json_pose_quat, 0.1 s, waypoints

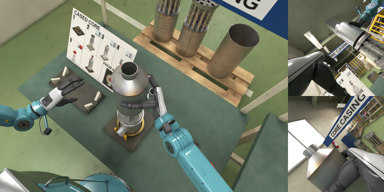R 469 107 416, -27 96 0, 96 27 0, 96, tips 14 -15 121, 20 113 119, 4 113 122. L 387 325 249, 85 -19 -49, -46 16 -87, 96, tips 15 12 123, 21 -106 124, 4 -106 126. Base. Camera 245 -71 956, 38 22 -90, 60 -80 6
{"right": {"position": [0.469, 0.107, 0.416], "rotation": [0.563, -0.426, -0.562, -0.430], "gripper": 0.096, "thumb": [0.014, -0.015, 0.121], "index": [0.020, 0.113, 0.119], "middle": [0.004, 0.113, 0.122]}, "left": {"position": [0.387, 0.325, 0.249], "rotation": [0.329, -0.520, 0.688, -0.385], "gripper": 0.096, "thumb": [0.015, 0.012, 0.123], "index": [0.021, -0.106, 0.124], "middle": [0.004, -0.106, 0.126]}, "base": [0.000, 0.000, 0.000]}

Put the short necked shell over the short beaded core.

{"right": {"position": [0.468, 0.107, 0.409], "rotation": [0.563, -0.426, -0.562, -0.431], "thumb": [0.016, 0.011, 0.125], "index": [0.020, 0.095, 0.125], "middle": [0.005, 0.099, 0.124]}, "left": {"position": [0.388, 0.324, 0.250], "rotation": [0.327, -0.522, 0.687, -0.386], "middle": [0.003, -0.107, 0.125]}}
